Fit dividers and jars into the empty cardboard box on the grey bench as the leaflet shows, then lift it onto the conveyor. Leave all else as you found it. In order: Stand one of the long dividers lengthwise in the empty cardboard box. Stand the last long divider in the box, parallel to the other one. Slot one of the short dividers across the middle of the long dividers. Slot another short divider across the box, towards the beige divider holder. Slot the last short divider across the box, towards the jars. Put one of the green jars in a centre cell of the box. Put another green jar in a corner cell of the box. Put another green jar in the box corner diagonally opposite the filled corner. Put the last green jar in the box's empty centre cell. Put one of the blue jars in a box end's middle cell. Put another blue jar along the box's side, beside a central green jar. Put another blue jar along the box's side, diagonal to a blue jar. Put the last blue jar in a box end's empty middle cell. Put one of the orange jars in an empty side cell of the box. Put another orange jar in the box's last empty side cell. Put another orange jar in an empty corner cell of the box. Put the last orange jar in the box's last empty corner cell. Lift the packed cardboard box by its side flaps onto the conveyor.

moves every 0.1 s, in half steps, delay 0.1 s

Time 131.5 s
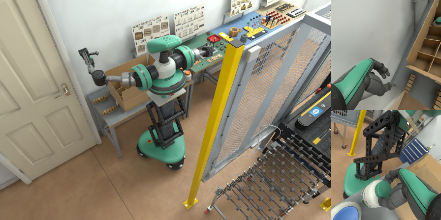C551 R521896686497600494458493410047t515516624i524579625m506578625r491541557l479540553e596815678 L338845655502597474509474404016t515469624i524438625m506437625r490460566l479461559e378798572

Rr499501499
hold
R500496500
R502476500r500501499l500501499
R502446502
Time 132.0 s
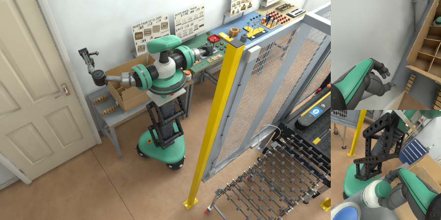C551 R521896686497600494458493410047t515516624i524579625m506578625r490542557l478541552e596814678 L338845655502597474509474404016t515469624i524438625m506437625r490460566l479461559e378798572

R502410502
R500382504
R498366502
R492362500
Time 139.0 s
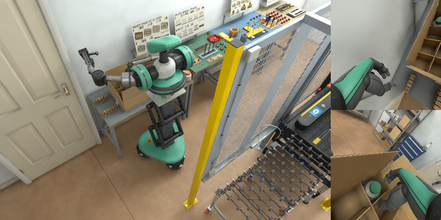C551 R415880636498600494457494410062t515508625i524585625m506585625r490540566l479539559e506828687 L338845655502597475509474404016t515469624i524438625m506437625r490460566l479461559e378798572

R550406595494540494500
R553414599490552494500
R559426604488564492500
R565436608488570492500
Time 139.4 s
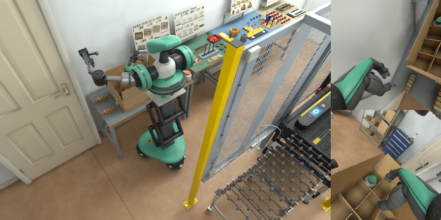C551 R425862656499599490431492428065t515506625i524587625m506587625r490540566l479539559e525822699 L338845655502597475509474404016t515469624i524438625m506437625r490460566l479461559e378797572

R573448610486572494500e627466527
R579458610486574496500
R585470610486576498500
R591482606484576500500
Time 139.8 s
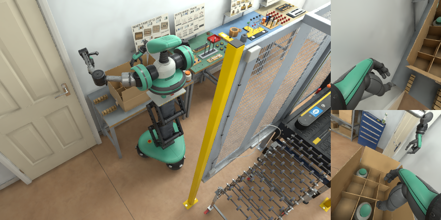C551 R443851682493598481402490481065t515506625i524587625m506587625r490540566l479539559e553815702 L338845655502597474509474404016t515469624i524438625m506437625r490460566l479461559e378797572

R597494603484574502500
R599504601486574504500
R602518597488572506500
R602534591490568506500
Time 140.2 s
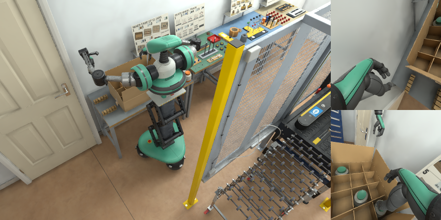C551 R460851700481596478405488528065t515506625i524587625m506587625r490540566l479539559e580809693 L338845655502597475509474404016t515469624i524438625m506437625r490460566l479461559e378797572

R596554584492564506500
R586574578492560506500
R566596572494552506500
R546612565496542506500
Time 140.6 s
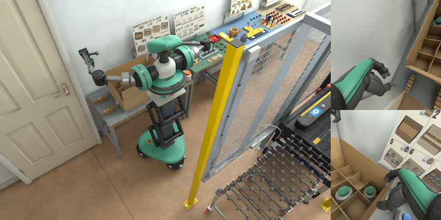C551 R479863718467593484428487568065t515506625i524587625m506587625r490540566l479539559e592805684 L338845655502597475509474404016t515469624i524438625m506437625r490460566l479461559e378797572

R520622563498528504500
R500622566500518502500e457554525
R478610573
R464592579
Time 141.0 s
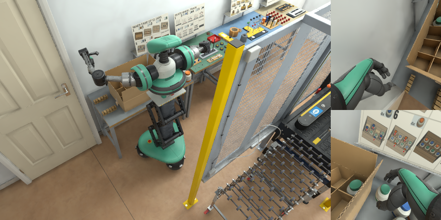C551 R481890734462592488443486581065t515506625i524587625m506587625r490540566l479539559e585815688 L338845655502597474509474404016t515469624i524438625m506437625r490460566l479461559e378798572

R460564569
R467538553
R479514531
hold
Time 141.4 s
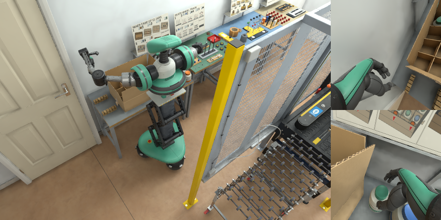C551 R475900745462592488442486581065t515506625i524587625m506587625r490540566l479539559e573821694 L338845655502597474509474404016t515469624i524438625m506437625r490460566l479461559e378798572

hold
R500500500
R498504500
R496518502
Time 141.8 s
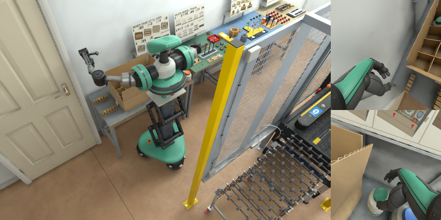C551 R475899745462592489443486581065t515506625i524587625m506587625r490540566l479539559e573821694 L338845655502597475509474404016t515469624i524438625m506437625r490460566l479461559e378798572

R494532502
R492542502
R494544504t500503500i500497500m500497500
R496540502i500498500m500499500
